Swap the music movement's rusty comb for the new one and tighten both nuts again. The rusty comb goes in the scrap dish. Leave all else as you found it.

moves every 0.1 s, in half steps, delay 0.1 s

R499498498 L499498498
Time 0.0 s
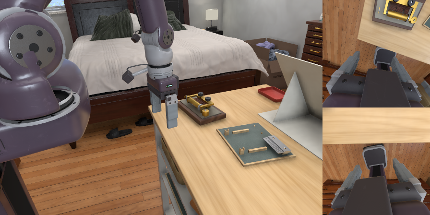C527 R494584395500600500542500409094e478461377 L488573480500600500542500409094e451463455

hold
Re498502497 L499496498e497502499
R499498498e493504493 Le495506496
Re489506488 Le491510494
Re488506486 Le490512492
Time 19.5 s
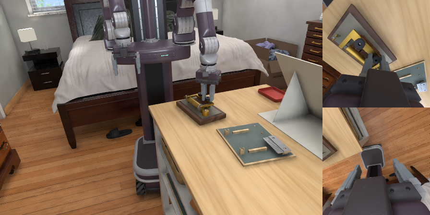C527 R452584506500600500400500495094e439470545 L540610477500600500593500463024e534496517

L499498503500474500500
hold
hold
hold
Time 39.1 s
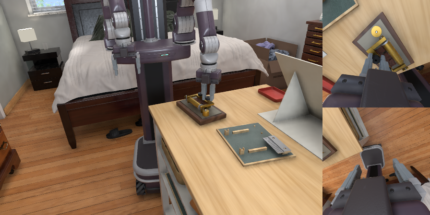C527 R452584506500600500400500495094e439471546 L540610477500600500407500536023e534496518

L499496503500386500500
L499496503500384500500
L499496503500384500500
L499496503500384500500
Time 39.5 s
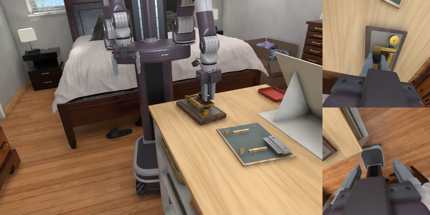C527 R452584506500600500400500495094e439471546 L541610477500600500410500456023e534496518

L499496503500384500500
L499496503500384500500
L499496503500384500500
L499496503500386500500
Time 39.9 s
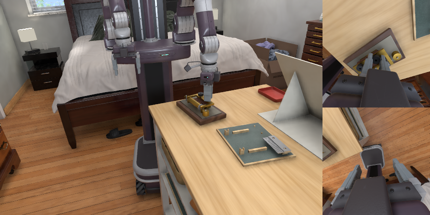C527 R452584506500600500400500495094e439471546 L541609477500600500473500404023e534496518

L498496501500386500500
L498496501500384500500
L498496501500384500500
L498496501500384500500
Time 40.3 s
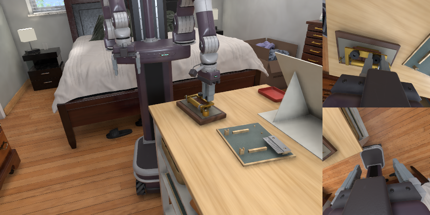C527 R452584506500600500400500495094e439471546 L541609477500600500553500415023e534496518

L498496501500384500500
L498496501500392500515
L498496501500430500509
hold
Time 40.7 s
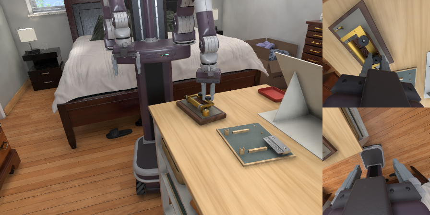C527 R452584506500600500400500495094e439471546 L540609477500600500599500488038e534496518

hold
hold
hold
hold
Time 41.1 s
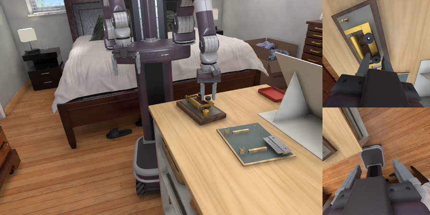C527 R452584506500600500400500495094e439471546 L540609477500600500600500492032e534496518

hold
L499498503498542501500
L499498503498586501500
L499498503500606500500
L498498501500608500500
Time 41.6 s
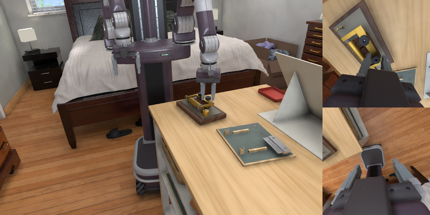C527 R452584506500600500400500495094e439471546 L540609477500600500589500455032e534496518

L498498501500608500500
L500498500500608500500
L500498500500608500500
L499498503500608500500
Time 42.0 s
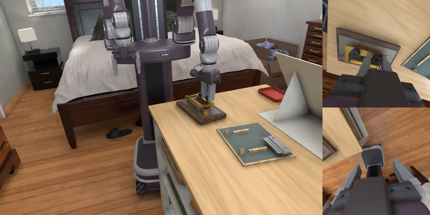C527 R452584506500600500400500495094e439471546 L540609477500600500541500409032e534496518

L499500503500606500500
L499500503500608500500
L499498503500608500500
L499498503500608500500
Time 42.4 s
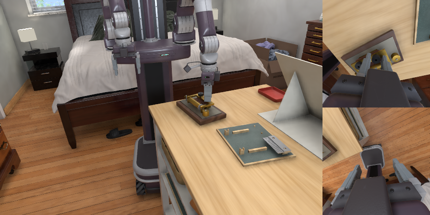C527 R452584506500600500400500495094e439471546 L540609477500600500456500410032e534496518

L498498501500608500500
L498498501500608500500
L499498503500606500500
L501498502500606500500
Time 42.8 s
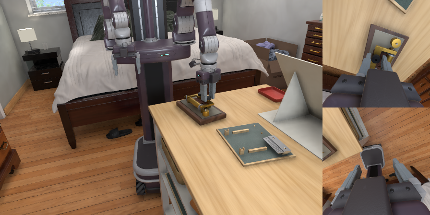C527 R452584506500600500400500495094e439471546 L540609477500600500406500467032e534496518

L501498502500608500500
L498498501500608500500
L498498501500608500500
L499498503500608500500
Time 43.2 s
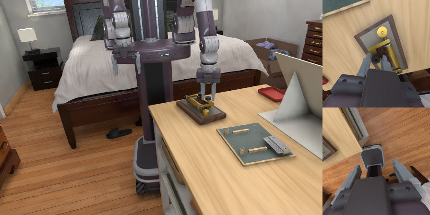C527 R452584506500600500400500495094e439471546 L540609477500600500410500543032e534496518

L499498503500608500500
L499498503500600500500
L501498502499564498500
L501498502499524498500
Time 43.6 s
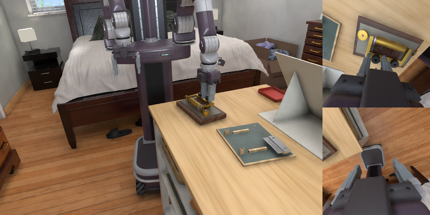C527 R452584506500600500400500495094e439471546 L540609477500600500455499589032e534496518

hold
L498498501500500500480
hold
hold
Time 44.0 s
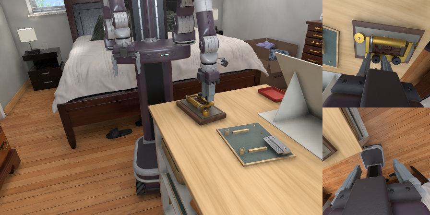C527 R452584506500600500400500495094e439471546 L540609477500600500466500594024e534496518

hold
L499498503500492500500
L499498503500456500500
L499498503500418500500
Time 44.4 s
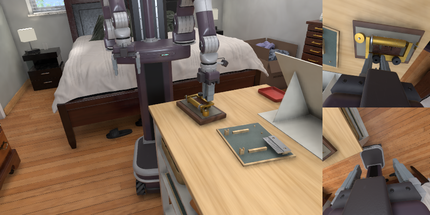C527 R452584506500600500400500495094e439471546 L540609477500600500464500593024e534496518

L499498503500396500500
L499498503500392500500
L499498503500392500500
L498498504500392500500
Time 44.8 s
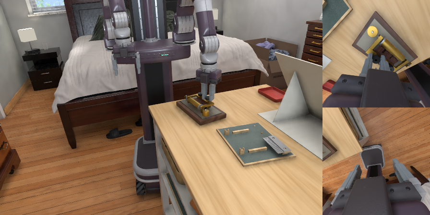C527 R452584506500600500400500495094e439471546 L540609477500600500414500550024e534496518

L498498504500392500500
L498498504500392500500
L499498503500394500500
L499498503500394500500
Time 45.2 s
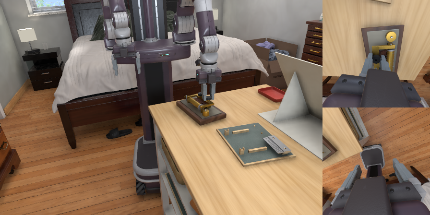C527 R452584506500600500400500495094e439471546 L540609477500600500403500475024e534496518

L499498503500392500500
L499498503500392500500
L498498501500392500500
L498498501500392500500
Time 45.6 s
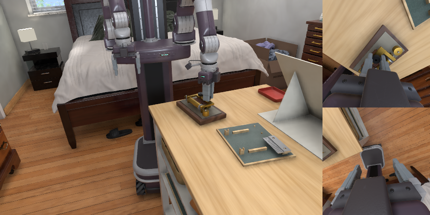C527 R452584506500600500400500495094e439471546 L540609477500600500448500415024e534496518

L498498501500392500500
L499498503500392500500
L499498503500392500500
L499498503500392500500
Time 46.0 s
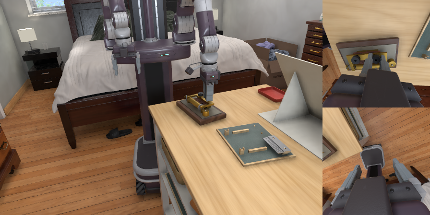C527 R452584506500600500400500495094e439471546 L540609477500600500523500403024e534496518

L498498501500392500500
L498498501500392500500
L498496501499392498500
L498496501499400498500
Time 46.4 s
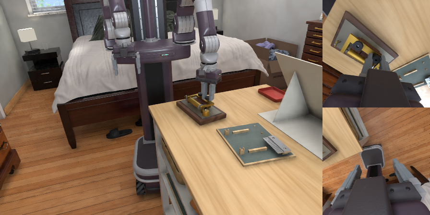C527 R452584506500600500400500495094e439471546 L540609477500600500585500447024e534496518

L498494501500436500500
L498492501
L498490501500496500500
L499490503
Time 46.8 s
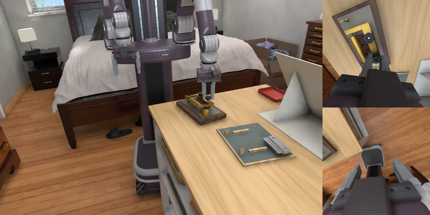C527 R452584506500600500400500495094e439471546 L540608477500600500600500492024e534496519

hold
hold
hold
hold
hold
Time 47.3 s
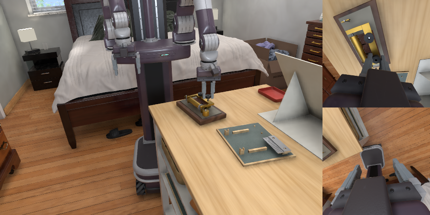C527 R452584506500600500400500495094e439471546 L540607477500600500600500492024e534495519

L501488502500508500500
L503480505500516500500
L510480508500526500500
L518486509500534500500
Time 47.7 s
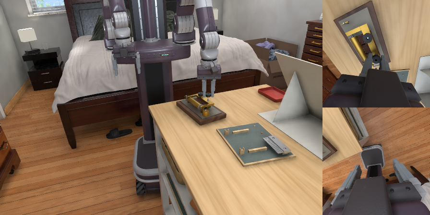C527 R452584506500600500400500495094e439471546 L541605477500600500599500485024e534494520

L522496512500540500500
L522502512500546500500
L521506510500550500500
L519508511500554500500
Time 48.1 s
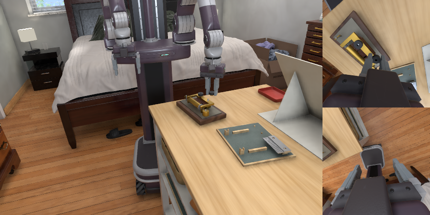C527 R452584506500600500400500495094e439471546 L546605479500600500589500455024e536493522

L519510511500558500500
L519510511500562500500
L518508509499564498500
L519510511499566498500
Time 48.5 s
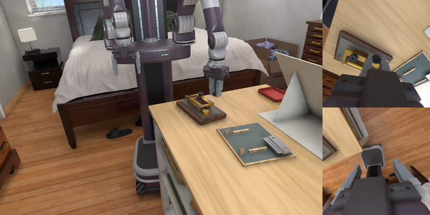C527 R452584506500600500400500495094e439471546 L550607481500600500558500419024e539494522

L519510511500568500500
L517512511500568500500
L516514509500568500500
L518516509500568500500
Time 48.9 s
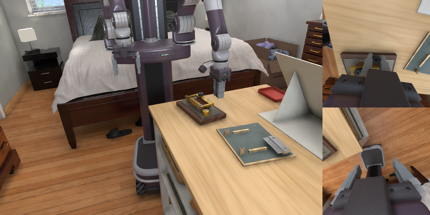C527 R452584506500600500400500495094e439471546 L554610483500600500519500402024e541495521

L518514509500568500500
L518514509499566498500
L517514508499564498500
L514516507500560500500
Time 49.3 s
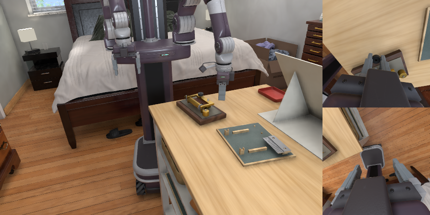C527 R452584506500600500400500495094e439471546 L558613484500600500471500404024e544498521

L513516508500556500500
L514518507499554498500
L513518506499550498500
L509518506500546500500
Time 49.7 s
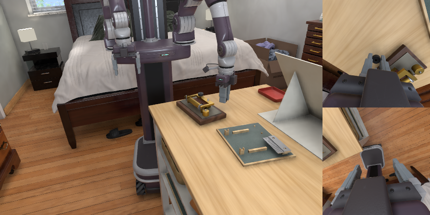C527 R452584506500600500400500495094e439471546 L561618485500600500432500427024e547501520

L507520507500538500500
L506520506500530500500
L502522503500518500500
L498522501
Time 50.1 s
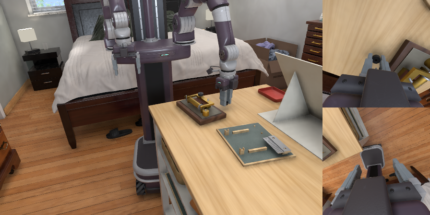C527 R452584506500600500400500495094e439471546 L562623486499600500418500443024e549505518

L498516501499502498500
L498510501
hold
hold
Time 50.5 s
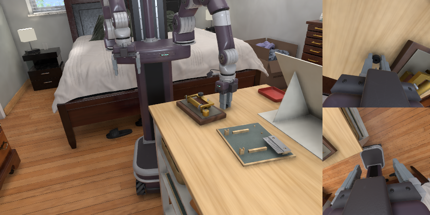C527 R452584506500600500400500495094e439471546 L562626486500600500417500444024e549507517

L501498502
hold
L500498500500500500514
L498498501500500500509
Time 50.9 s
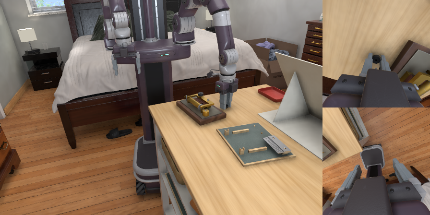C527 R452584506500600500400500495094e439471546 L563626486500600500417500444024e549507517

hold
hold
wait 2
L498482501
L497466499500502500504
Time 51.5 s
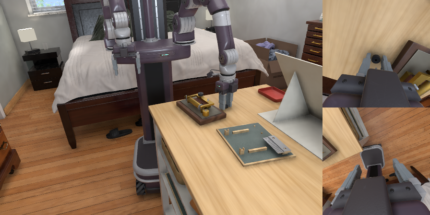C527 R452584506500600500400500495094e439471546 L562625486500600500417500444033e549506518

L496462501500512500500
L492468506500524500500
L489474505500538500500
L486478504500548500500
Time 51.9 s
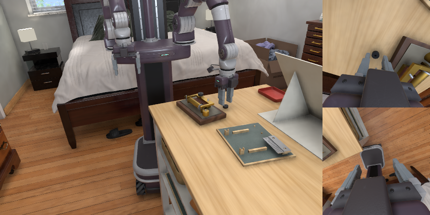C527 R452584506500600500400500495094e439471546 L562619486500600500413500451037e548502520

L483480504500558500500
L482480502500564500500
L479480504502568499500
L479480504502572499500
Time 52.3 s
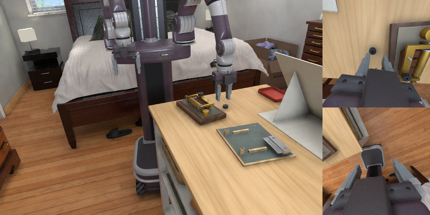C527 R452584506500600500400500495094e439471546 L559615487500600500401500490037e546498521

L480482506500576500500
L480482506501578502500
L480484506501582502500
L478484507500584500500
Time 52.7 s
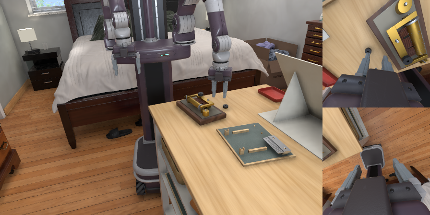C527 R452584506500600500400500495094e439471546 L555611487500600500409500543037e543495523

L478484507500586500500
L477482506500586500500
L479484504500586500500
L477486506500588500500
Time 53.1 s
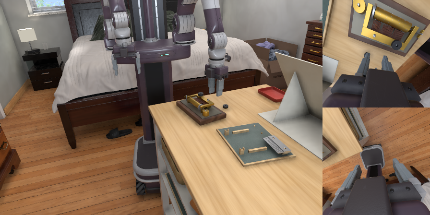C527 R452584506500600500400500495094e439471546 L550608488500600500458500591037e539492525

L477486506500588500500
L478484503500584500500
L476484504500582500500
L476484504500580500500
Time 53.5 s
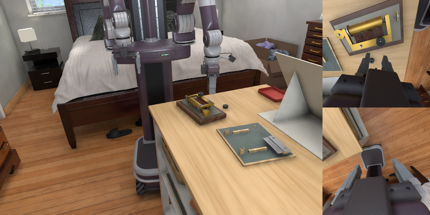C527 R452584506500600500400500495094e439471546 L546606489500600500511500599037e537490526

L477486506500578500500
L477486506501576502500
L476488507501570502500
L476490507500566500500
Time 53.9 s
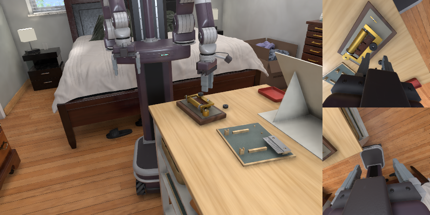C527 R452584506500600500400500495094e439471546 L541603490500600500563500578037e534487527

L476492507498560501500
L476494507498554501500
L481504503500540500500
L489512502500524500500
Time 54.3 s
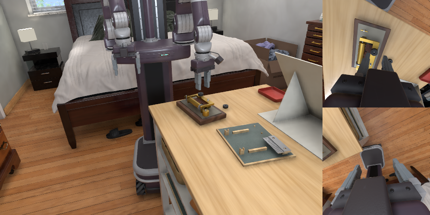C527 R452584506500600500400500495094e439471546 L536601491500600500590500543037e531486529

L496510501500510500500
L500504500
L498500501500500500500
hold
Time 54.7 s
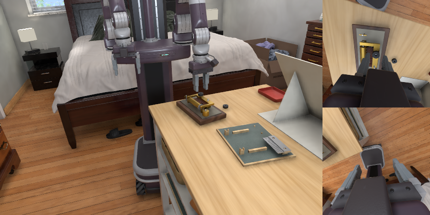C527 R452584506500600500400500495094e439471546 L535603491500600500595500532037e530487528

hold
hold
L501512502
L499526503
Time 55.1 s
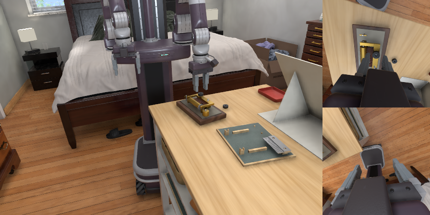C527 R452584506500600500400500495094e439471546 L535604490500600500595500533037e530488527

L499528503
L499522503
L499514503
L498508501
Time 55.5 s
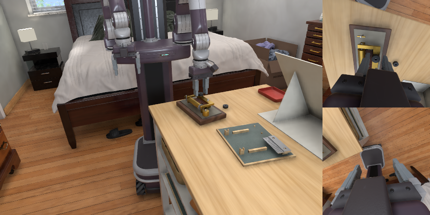C527 R452584506500600500400500495094e439471546 L535609491500600500595500533037e530491525

hold
hold
L499498503500500500475
hold
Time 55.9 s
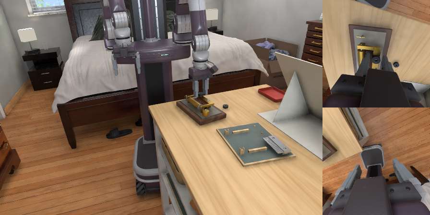C527 R452584506500600500400500495094e439471546 L534610491500600500595500533037e530492524

hold
hold
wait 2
L500498500500454500500
L500498500500408500500
